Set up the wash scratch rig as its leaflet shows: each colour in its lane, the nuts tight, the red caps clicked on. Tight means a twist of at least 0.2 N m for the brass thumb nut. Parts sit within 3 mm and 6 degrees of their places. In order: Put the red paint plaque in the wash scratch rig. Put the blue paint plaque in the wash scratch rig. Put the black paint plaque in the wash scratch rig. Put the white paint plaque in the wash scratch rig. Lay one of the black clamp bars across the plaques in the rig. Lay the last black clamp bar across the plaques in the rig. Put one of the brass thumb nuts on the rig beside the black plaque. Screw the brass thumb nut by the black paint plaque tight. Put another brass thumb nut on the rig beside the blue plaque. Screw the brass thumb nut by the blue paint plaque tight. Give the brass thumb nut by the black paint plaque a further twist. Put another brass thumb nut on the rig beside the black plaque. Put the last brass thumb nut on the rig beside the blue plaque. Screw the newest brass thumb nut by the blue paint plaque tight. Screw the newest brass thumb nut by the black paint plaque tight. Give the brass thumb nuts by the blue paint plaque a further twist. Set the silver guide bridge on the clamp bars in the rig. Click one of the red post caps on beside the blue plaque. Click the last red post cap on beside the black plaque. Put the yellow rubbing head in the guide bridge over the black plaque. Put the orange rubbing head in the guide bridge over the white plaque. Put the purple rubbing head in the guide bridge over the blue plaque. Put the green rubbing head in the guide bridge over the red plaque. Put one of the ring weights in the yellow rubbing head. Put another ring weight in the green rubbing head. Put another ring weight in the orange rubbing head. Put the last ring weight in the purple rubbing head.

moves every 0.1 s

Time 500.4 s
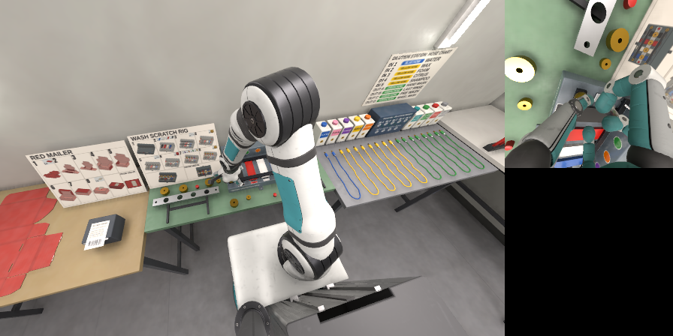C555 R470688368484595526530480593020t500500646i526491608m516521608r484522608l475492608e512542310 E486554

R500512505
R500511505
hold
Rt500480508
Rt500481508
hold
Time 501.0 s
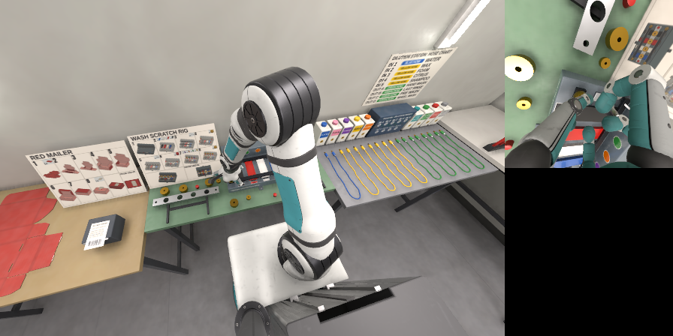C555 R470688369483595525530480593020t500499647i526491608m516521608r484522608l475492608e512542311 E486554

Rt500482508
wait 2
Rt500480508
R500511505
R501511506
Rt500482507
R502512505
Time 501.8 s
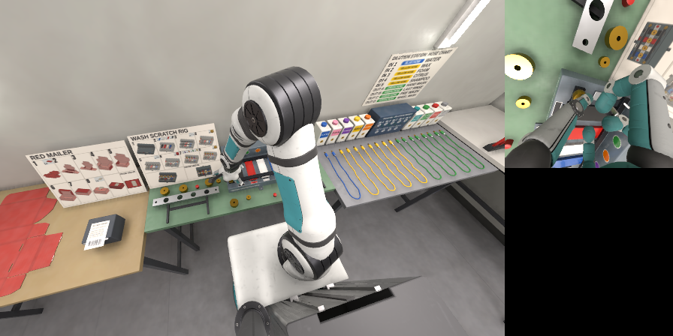C555 R471688369483595525530480593021t500498648i526491608m516521608r484522608l475492608e513542311 E486554

R502511506t500483506
R503511506
R503512505
R504512505
R505511505t500485506
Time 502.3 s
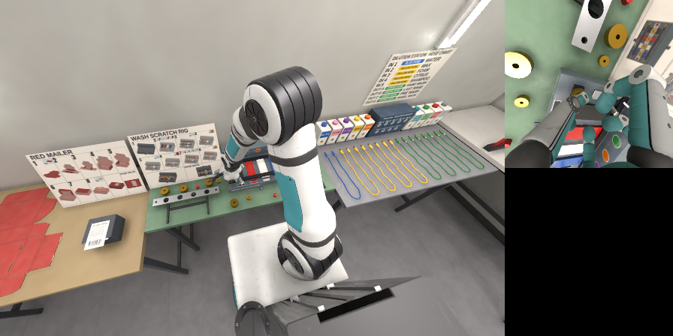C555 R471688370483595525530481594023t500495648i526491608m516521608r484522608l475492608e514542311 E486554

R505511504
R505512503t500487506
R505512503t500488505
Rt500488505
R505512502t500492503
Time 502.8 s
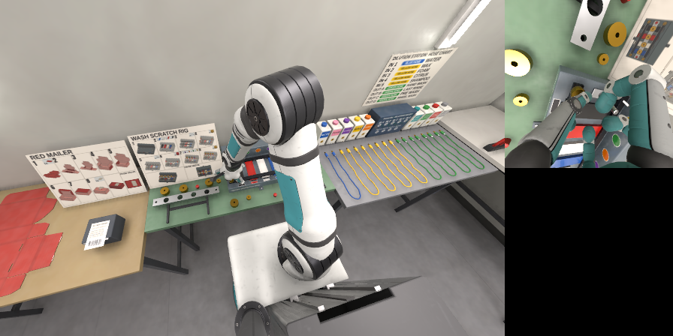C555 R472688371483595525530480593023t500495649i526491608m516521608r484522608l475492608e514542311 E486554

hold
Rt500491504
Rt500491504
hold
Rt500492504
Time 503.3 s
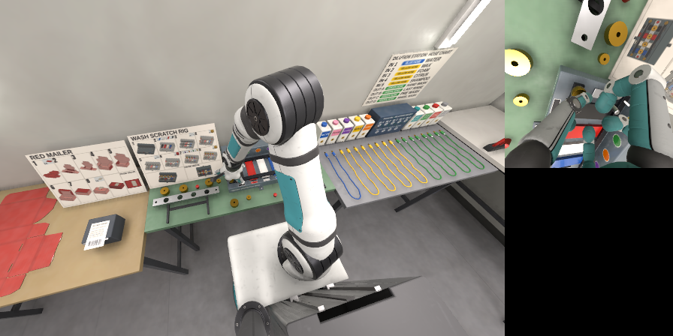C555 R472688370483595525530480593022t500496648i526491608m516521608r484522608l475492608e514542311 E486554

hold
Rt500492504
Rt500493504
R503507502t500494503
R502504502t500495503
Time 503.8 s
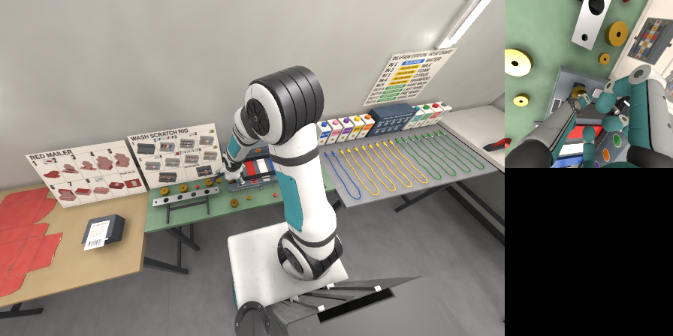C555 R473688370483595525530480593022t500497648i526491608m516521608r484522608l475492608e514542311 E486554

R502503501t500496502
R502502500t500497502
R502502500t500498501
hold
R503502500t500497501
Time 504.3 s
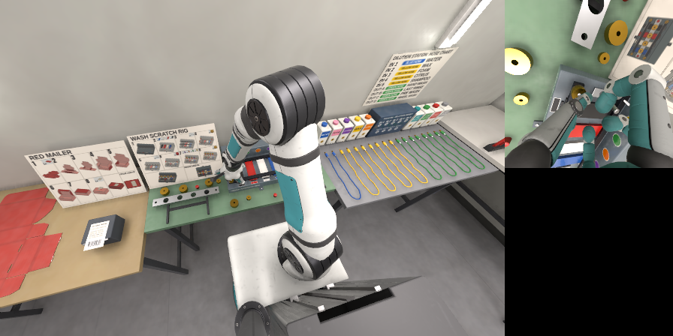C555 R473688370483595525530480594022t500496649i526491608m516521608r484522608l475492608e515542310 E486554

R505502500t500498501
R507503499t500500501
R507503498t500501500
R508503497t500502499
R509503496
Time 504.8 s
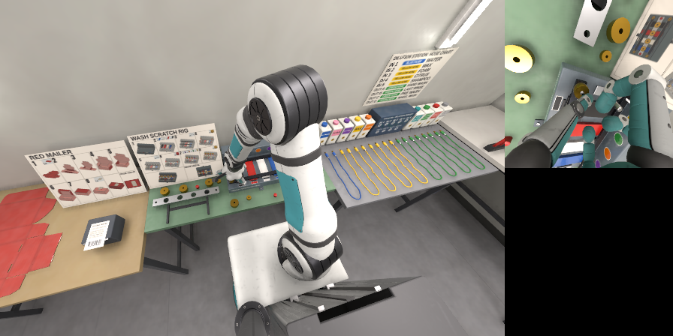C555 R475688370483595525530480593021t500499648i526491608m516521608r484522608l475492608e516541309 E486554

R507502496t500501499
R505501496t500499500
R504500496t500498501
R503501495t500498501
R502502494
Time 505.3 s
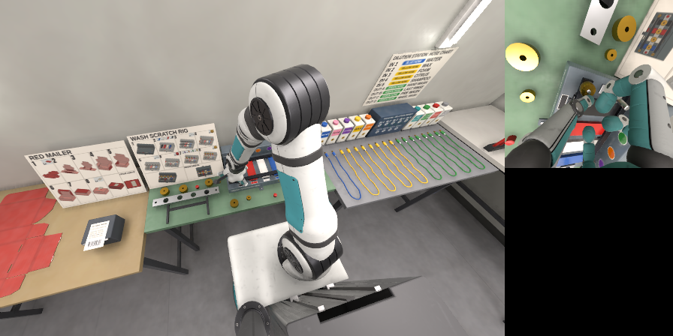C555 R476689367483595525530480593021t500502646i526491608m516521608r484522608l475492608e516541309 E486554

R502502494
R501502494t500496502
R500502494t500495503
R499501494t500493503
R498501494t500492504
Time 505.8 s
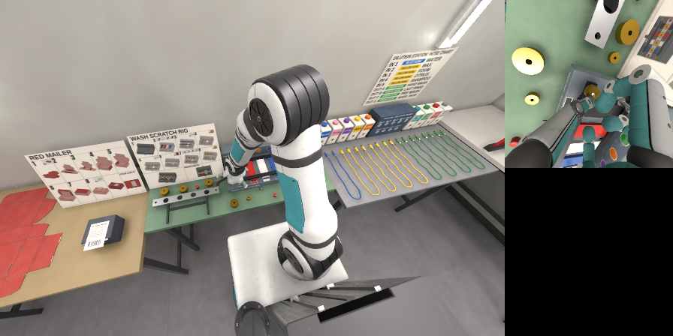C555 R476689365483595525530480593023t500504644i526491608m516521608r484522608l475492608e515541308 E486554

R497502495t500491505
R497502496t500491505
R496502496
R495502497t500488506
R495502498
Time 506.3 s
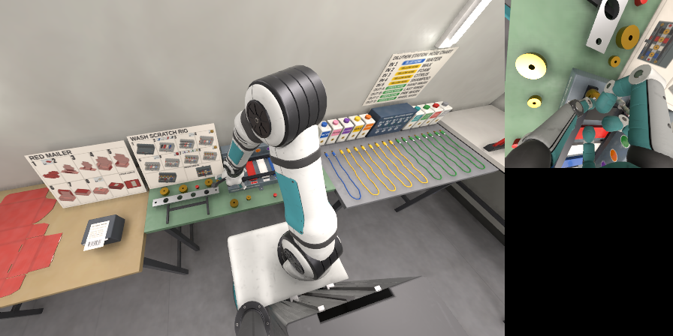C555 R474690364484595525530480593023t500505643i526491608m516521608r484522608l475492608e514541308 E486554

R494502499
R494503500
R494502501t500488507
R495502502t500487508
R496502503
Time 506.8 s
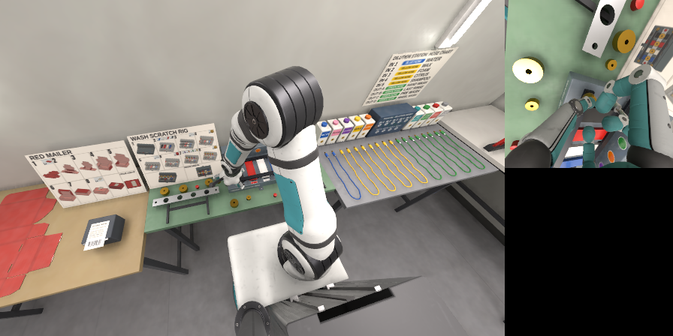C555 R472689364484595525530480593023t500504644i526491608m516521608r484522608l475492608e513541308 E486554

R496503504t500486508
R495503506t500483508
R496503506
R497503506t500483507
R498503505t500485507
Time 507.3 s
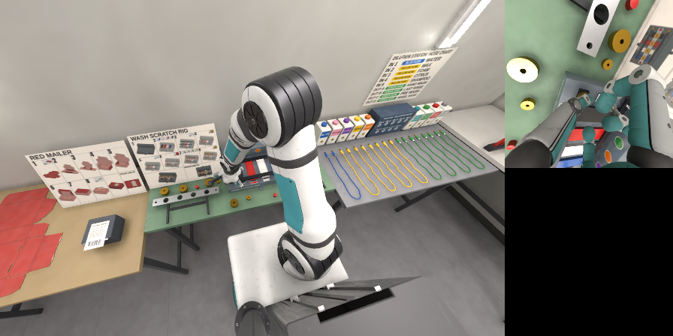C555 R471688367484595525530480593021t500499646i526491608m516521608r484522608l474492608e513542309 E486554

hold
R499503502
Rt500488506
R499503501t500489505
hold
hold
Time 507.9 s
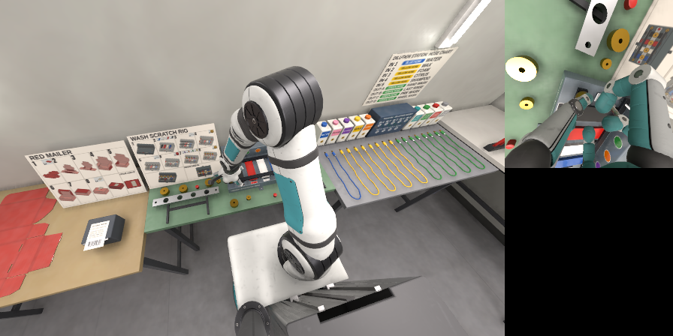C555 R471688367484595525530480593021t500498647i526491608m516521608r484522608l474492608e513542308 E486554

R499503501t500490504
R500503503t500491504
R500503505
R501503506
R502504506
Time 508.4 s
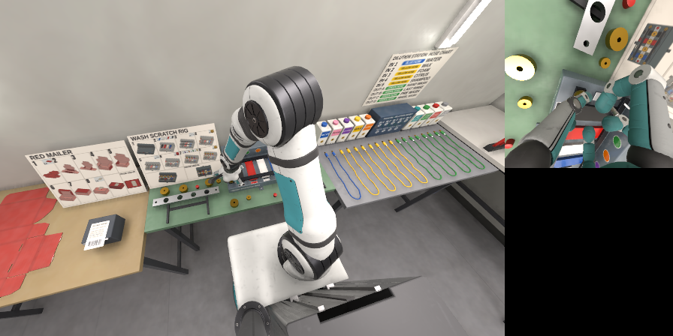C555 R471688368484595525530481594023t500495649i526491608m516521608r484522608l474492608e513542309 E486554

R504504506
R505504506
R506504505t500499501
R508504504t500501500
R509504503t500503499
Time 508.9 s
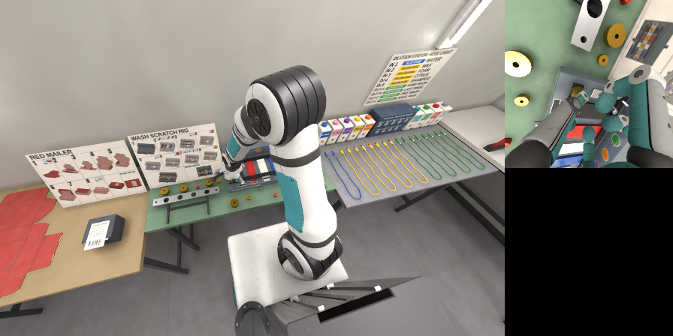C555 R472687370483595525530481593025t500492651i526491608m516521608r484522608l474492608e515541309 E486554

R510504501t500502500
R511503499t500503499
R509502498t500502499
R507502497t500503499
R505502497t500502499
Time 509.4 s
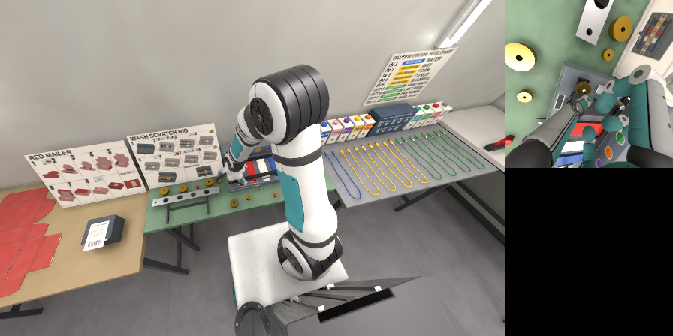C555 R476688369483595525530481594020t500499648i526491608m516521608r484522608l474492608e516541309 E486554

R505502496
R504501495t500503498
R503501494t500501499
R502501494t500498501
R501502495t500499500
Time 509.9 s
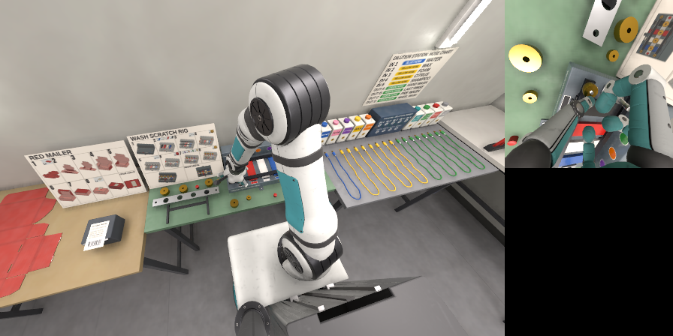C555 R477689367483595525530480593022t500503645i526491608m516521608r484522608l474492608e516541309 E486554

R500503495t500497501
R499503494
R498502494t500493504
R498502495
R497502496t500491505
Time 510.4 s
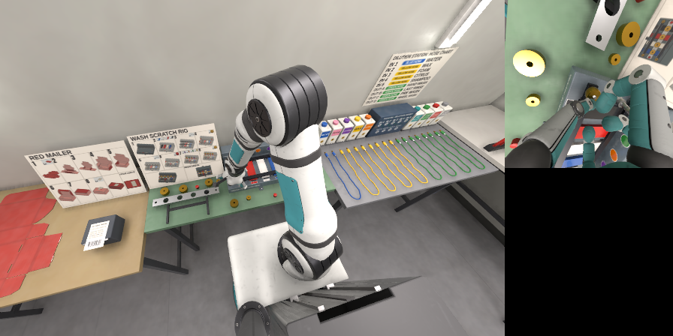C555 R475690365483595525530480593025t500507642i526491608m516521608r484522608l474492608e515541308 E486554

R496502496t500490506
R495502497t500489507
R494503498t500487507
R493502499t500486508
R492502500t500485509
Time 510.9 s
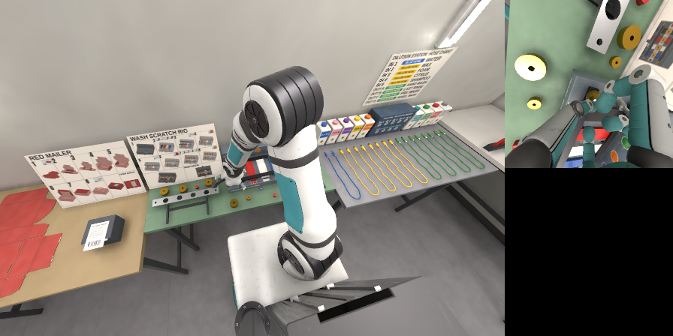C555 R474691364484595525530481593026t500510640i526491608m516521608r484522608l474492608e513542308 E486554

R491501502t500482510
R489502503t500481511
R488502505t500480512
R487501507t500477513
R486502509t500476514
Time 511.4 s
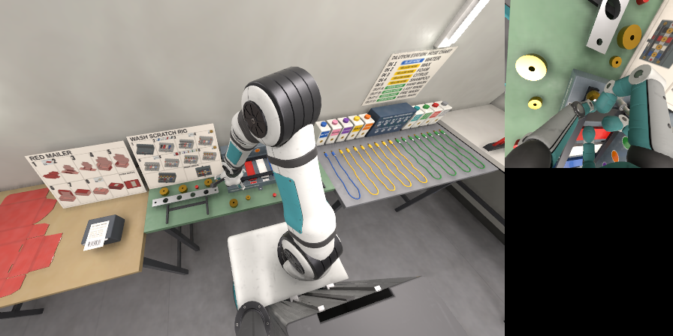C555 R473691364485596524531481593026t500510640i526491608m516521608r484522608l474492608e512542309 E486554

R486502510t500476513
R485503512t500474513
R484503511t500472513
R484503510t500472513
R484502509t500469514
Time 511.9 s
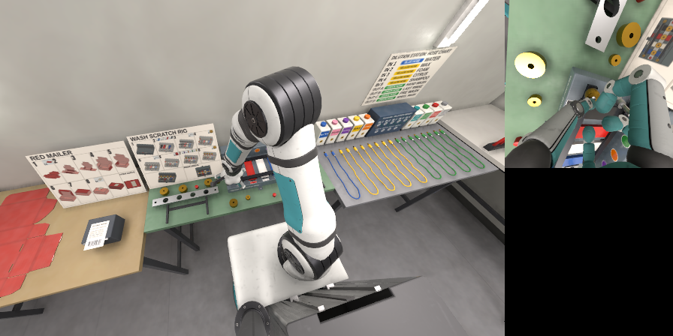C555 R473690366486596524531481593024t500506643i526491608m516521608r484522608l474492608e511542310 E486554

Rt500468513
R483503508
Rt500468513
R483503507502499503500
Rt500470513
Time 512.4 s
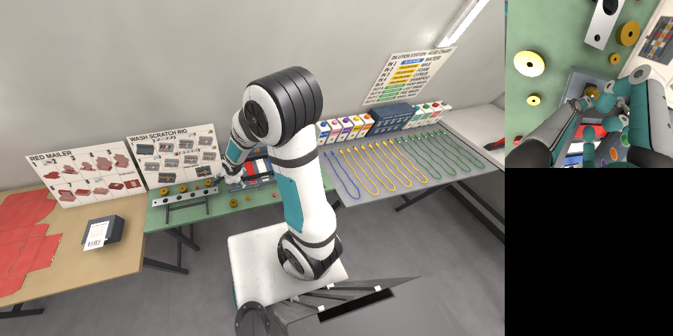C555 R473689366486596524531481593022t500503644i526491608m516521608r484522608l474492608e511542309 E486554

R482504507
Rt500468512
R483504507
R488505505t500467513
R492505502t500469513
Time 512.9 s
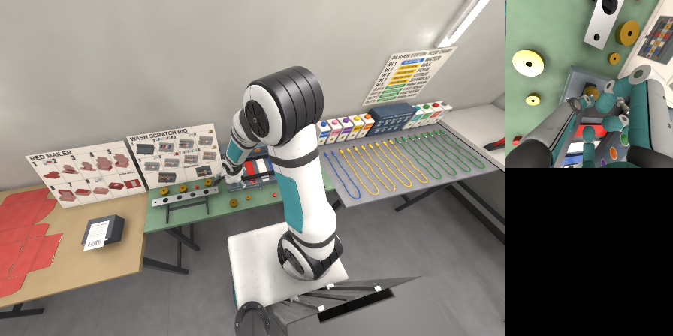C555 R474689366485596525531480593021t500502644i526491608m516521608r484522608l474492608e512542309 E486554

R496505500
R499504498t500469512
R499502498t500468511
R498499497499500501500t500469511
R497496498496505500500
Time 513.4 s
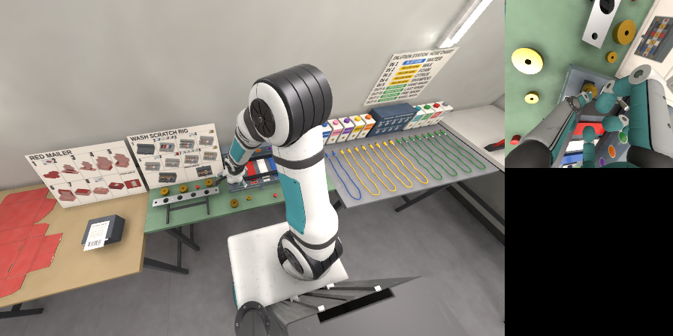C555 R476688366484595526530480593023t500495648i526491608m516521608r484522608l474492608e516540307 E486554

R496496499493511498500t500471509
R497496500491513497500
R497493503492513498500t500513496
R499492502492513498500t500528492
R500492501492513497500t500525492
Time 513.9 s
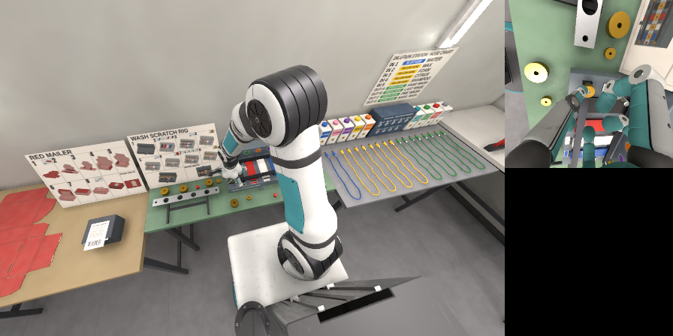C555 R474684366494599513552492585027t500489652i526491608m516521608r484522608l474492608e515541308 E486554

R499492502492513497500t500515494
R498492502492513498500t500508496
R499492502492512498500
R500492502493511498500
R500495501496507499500
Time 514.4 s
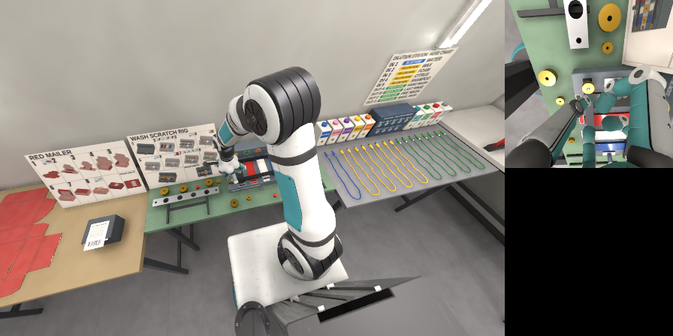C555 R474681367500600500570500572020t500500647i526491608m516521608r484522608l474492608e514543310 E486554

hold
R501499499
hold
Rt500499500i500500501m500501501r500500501l499500501
Rt500484506i507498515m503504513r497504513l492497516
Rt500454510i535489534m513519533r487518532l466489534
Rt500431505i567478530m529539537r471539537l436479532
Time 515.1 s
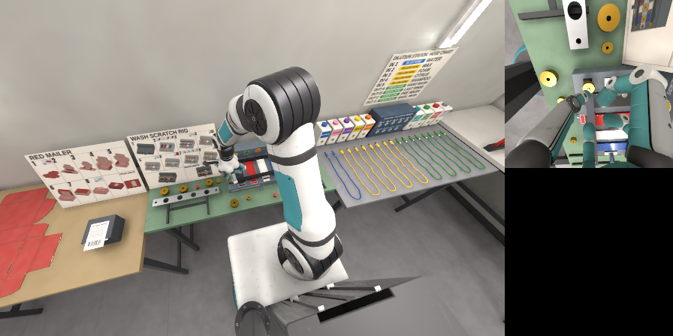C555 R473681367499600500570500571037t500484653i533489624m519526622r481526622l467489625e514543310 E486554

Rt500431496i576476508m534546525r466546525l427476510
Ri552483493r475535508l445482491
Rt500474492i525492488m512517499r488517499l474492488
Rr496506499l489497492
Ri507498495m501502499l493498494
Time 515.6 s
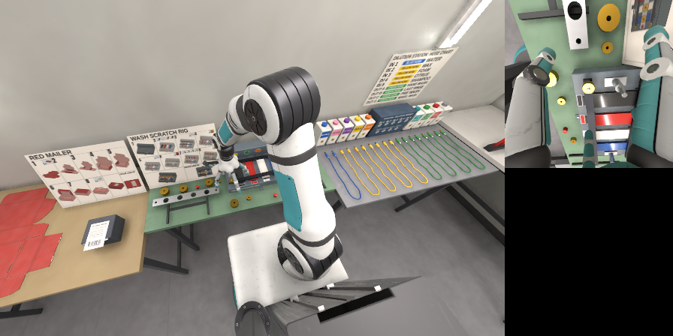C555 R473681367499600500570500571158t500412648i607465633m552572647r448572647l392465634e514543310 E486554

Rt500502499i505498496m499499500r501498500
Rt500506500m497496500r504495500
R501500500t500510500m495493500r506492500
R501501500t500510500m494492500r506492500
R501501500t500509499m494491499r506492499
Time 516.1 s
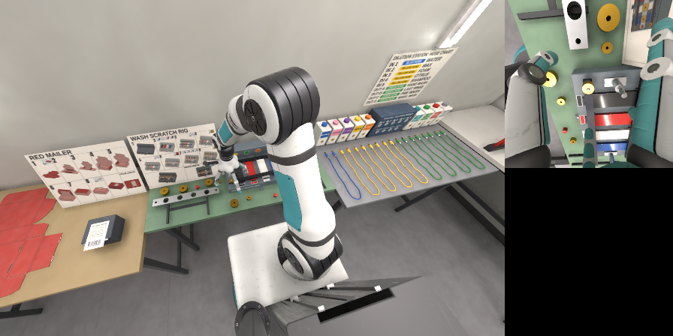C555 R473681367499600500570500571145t500420647i612463630m547565647r453565647l387464629e513543311 E486554

R501501499t500507499m493491499r506492499
R501501499t500505500m493491500r506492500
R501501499t500505500m494491500r506492500
R502501500t500506500m494491500r506491500
R502501500t500508500m493491500r507491500
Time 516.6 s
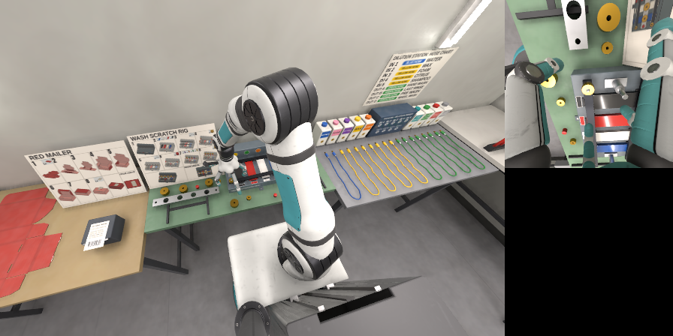C555 R473682367499600500570500571117t500430647i612463630m538552646r462553647l387464629e513543311 E486554

R502501499t500508500m493491500r507491500
R501501499t500508500m493490500r507491500
R501501499t500508500m493490500r507490500
R501501499t500508500m493490500r507490500
Rt500508500m493491500r507490500
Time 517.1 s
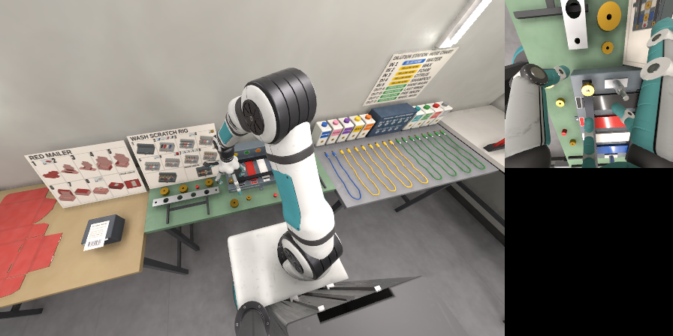C555 R473683367499600500570500571086t500442647i612463630m528538646r472539647l387464629e513544312 E486554

R501500499t500509500m493491500r507490500
R501501499t500510500m493491500r507490500
R501502500t500511500m493490500r507490500
R501503500t500512500m493490500r507490500
R501504500t500512500m494492500r503495500
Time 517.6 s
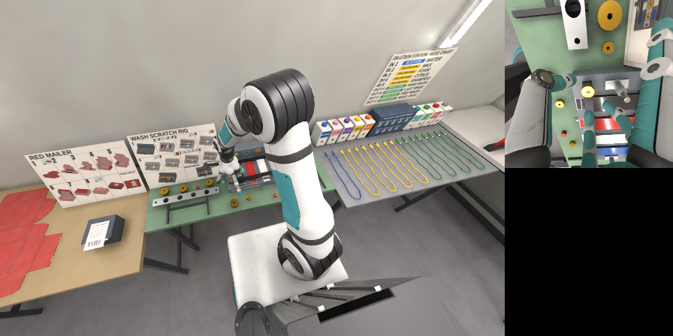C555 R473684367500600500570500571057t500456647i612463630m519526647r481527647l387464629e512544313 E486554

R501504499t500512500m497496500r504495500
R501503499t500511500m498497500r503496500
R502503499t500511500
R502504499t500506497i499501501m496494497r505494497l502500502
R502504499t500501500i501500499m500499500r500499500l500499500
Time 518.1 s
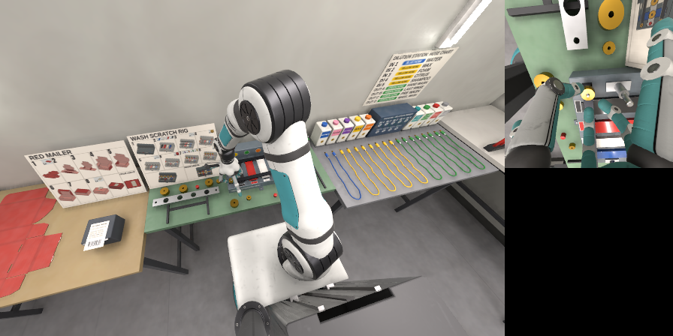C555 R474687367499600500570500571032t500474646i612463630m514519646r486519647l387464629e511545314 E486554

R501504499t500502500i501500499
R501503499t500506498i499500501m497497498r503496498l501501501
Rt500515493i494502505m492490494r508490493l504502504
Rt500500501i500500499m501502501r499502500l499500500
Ri502499498
